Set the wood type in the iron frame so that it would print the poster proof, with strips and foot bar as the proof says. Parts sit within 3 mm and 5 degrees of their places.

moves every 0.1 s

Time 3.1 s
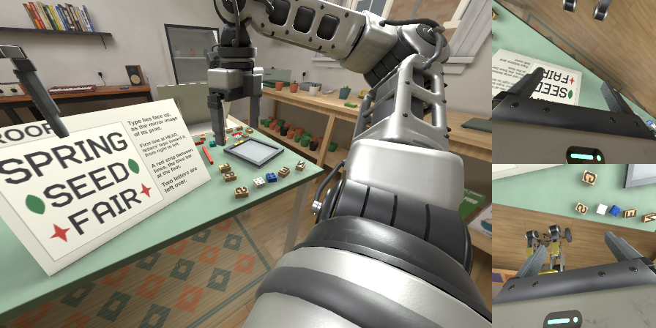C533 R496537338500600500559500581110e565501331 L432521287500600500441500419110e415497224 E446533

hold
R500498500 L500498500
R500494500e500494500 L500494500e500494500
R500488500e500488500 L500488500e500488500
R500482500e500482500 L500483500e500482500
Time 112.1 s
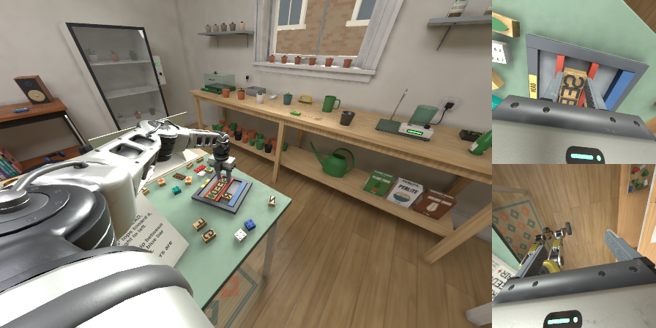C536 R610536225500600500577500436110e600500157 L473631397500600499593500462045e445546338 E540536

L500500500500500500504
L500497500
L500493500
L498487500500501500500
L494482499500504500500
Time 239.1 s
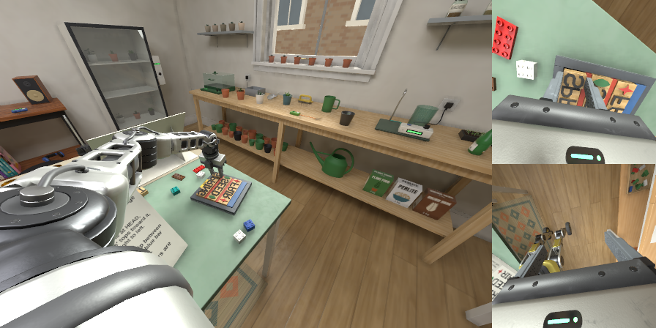C536 R610535225500600500577500436110e600500157 L464630405506599516592501462041e435551334 E540536

L501504500
hold
hold
L501501500500500500515
L501501500500500500504
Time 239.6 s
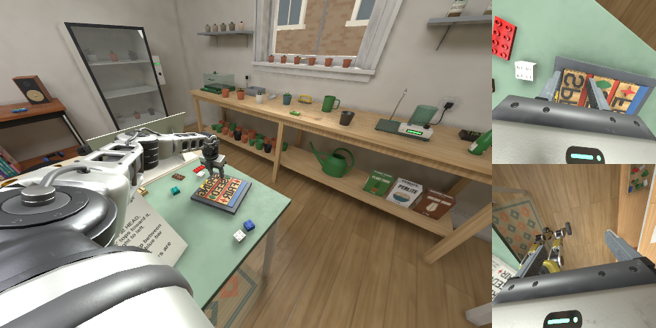C536 R610535225500600500577500436110e600500157 L463631405505599516593501462054e435551334 E540536

L502500499
L504497499
L501491500
L502483499499500500500
L504476498
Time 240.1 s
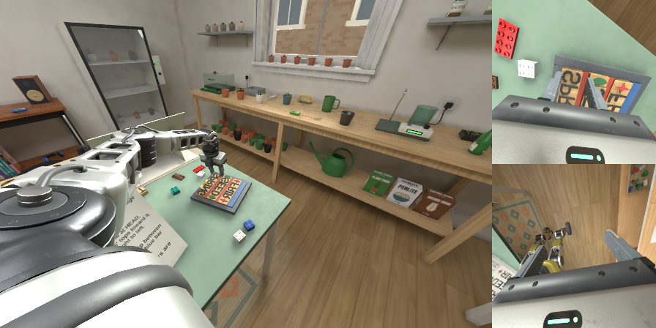C536 R610535225500600500577500436110e600500157 L465626405506599515592501462045e434550334 E540536

L507469495498500501500
L510465491496500502526
L516464486494500502500
L520465483492500503540
L520468483493500503527
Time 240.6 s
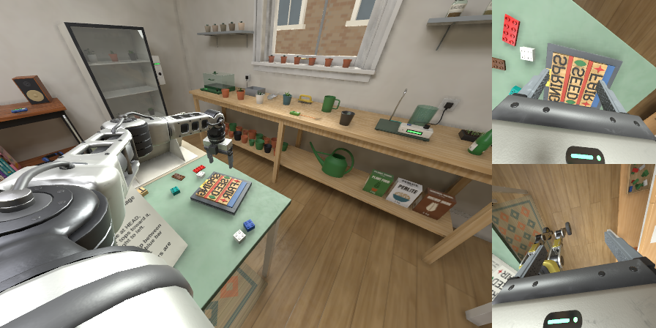C536 R610535225500600500577500436110e600500157 L473607398502600506592501462098e433543335 E540536

L518474486494500502521
L513483490495500502500
L509490493
L504495497498500501500
L501498499
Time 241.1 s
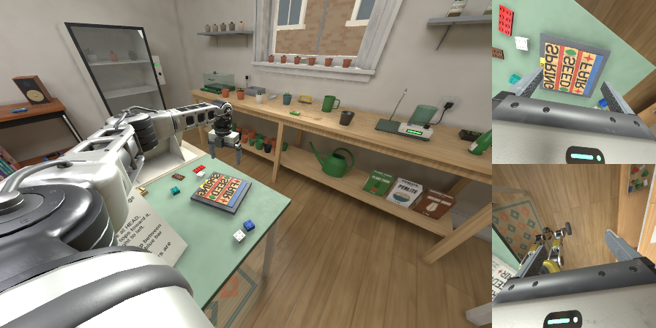C536 R610535225500600500577500436110e600500157 L478600395499600500592501462110e436541336 E540536

hold
hold
hold
hold
hold
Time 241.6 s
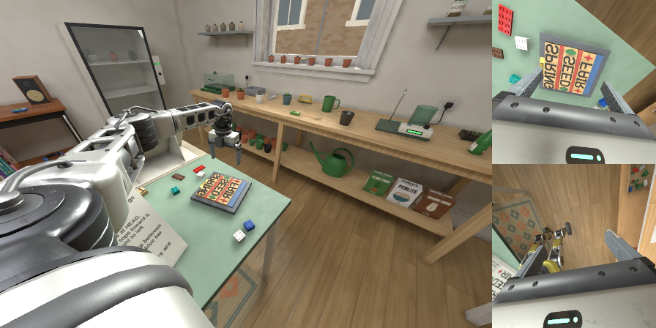C536 R610535225500600500577500436110e600500157 L478600394499600500592500462110e436540336 E540536

hold
hold
hold
hold
hold
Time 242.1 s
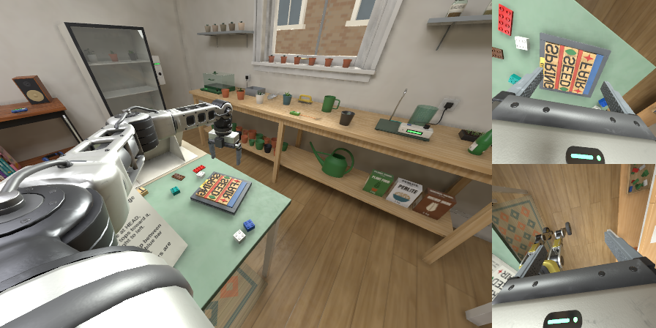C536 R610535225500600500577500436110e600500157 L478600394499600500592500462110e436540336 E540536

done
